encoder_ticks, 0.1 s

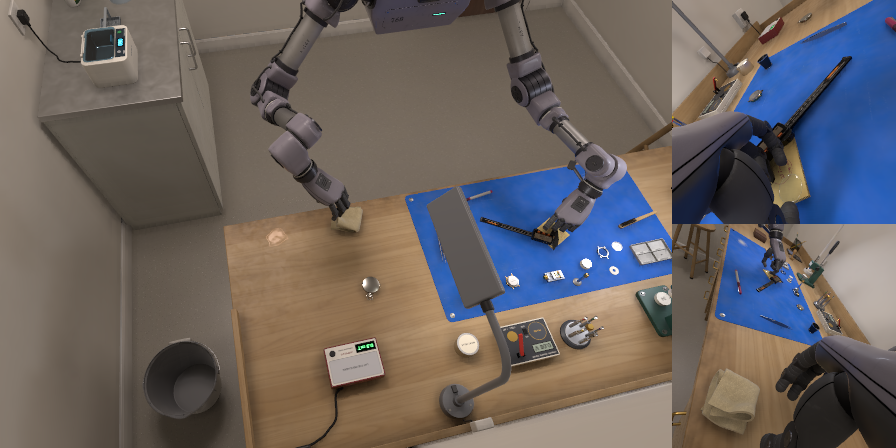R joints 12 40 113 69 -89 -35, 470 -340 142, 0 0 -100, 54 84 0, 44, tips 15 17 124, 23 76 125, 5 77 125, -13 76 121, -34 77 109. L joints 37 17 58 48 -79 -65, 612 332 10, 1 -2 -100, -58 82 -2, 23, tips 15 -20 108, 23 -72 109, 5 -44 74, -11 -40 66, -27 -38 59. Torso joints 520. Base. Camera 1087 -490 1178, -46 13 -88, 23 97 2
2183,2500,3334,2829,1031,1651,44,15,17,124,23,76,125,5,77,125,-13,76,121,-34,77,109,2464,2240,2713,2592,1147,1307,23,15,-20,108,23,-72,109,5,-44,74,-11,-40,66,-27,-38,59,520,0,0,2048

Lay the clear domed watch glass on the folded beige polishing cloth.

2183,2500,3334,2829,1031,1651,44,15,18,124,23,76,125,5,77,125,-13,76,121,-35,77,109,2465,2239,2706,2591,1152,1303,22,15,-20,108,23,-72,109,5,-43,73,-11,-40,66,-27,-38,58,520,0,0,2048
